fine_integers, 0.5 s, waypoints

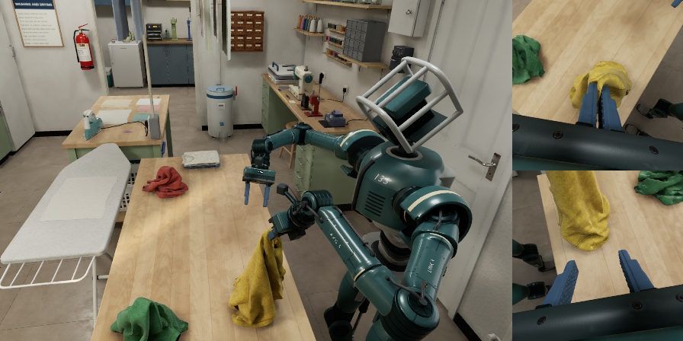R 444 -171 1123, 20 61 -77, 98 -10 18, 57. L 436 88 1176, 36 -49 -80, -91 -38 -18, 5. Base. Camera 636 864 1790, -16 -88 -46, -99 17 2
44385,-17082,112314,-19361,-18656,-8630,5688,43640,8778,117572,22850,-16198,8956,487,0,0,0

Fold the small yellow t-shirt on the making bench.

44630,-18993,113576,-19352,-17971,-9653,7988,45452,6791,127693,20511,-16661,12238,0,2,4,-1
